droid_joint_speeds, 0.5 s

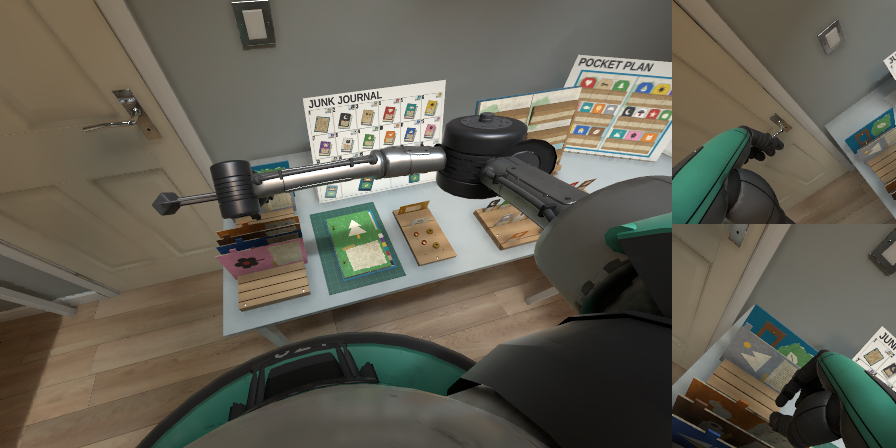R joints 72 16 -91 105 30 -89 91, 437 71 152, 6 1 -100, 100 -1 6, 0, tips 15 36 125, 16 58 125, 7 43 74, -10 40 66, -21 39 59. L joints 104 70 -57 115 86 -102 43, 407 275 507, 0 0 -100, -100 0 0, 96, tips 15 12 123, 21 -106 124, 4 -106 125, -13 -107 122, -28 -104 102. Torso joints 357. Base. Head -14 54. Camera 83 -17 577, 54 -14 -83, -25 -97 1

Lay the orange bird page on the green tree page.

[-0.03, -0.06, -0.04, -0.07, -0.06, 0.02, 0.01, 1.00, 0.000, 0.000, 0.000, 0.000, 0.000, 0.000, 0.000, 0.000, 0.000, 0.000, 0.000, 0.000, 0.000, 0.000, 0.000, 0.00, 0.00, 0.00, 0.00, 0.00, 0.00, 0.00, 0.00, 0.000, 0.000, 0.000, 0.000, 0.000, 0.000, 0.000, 0.000, 0.000, 0.000, 0.000, 0.000, 0.000, 0.000, 0.000, 0.000, 0.000, 0.000, 0.000, 0.00, 0.00]
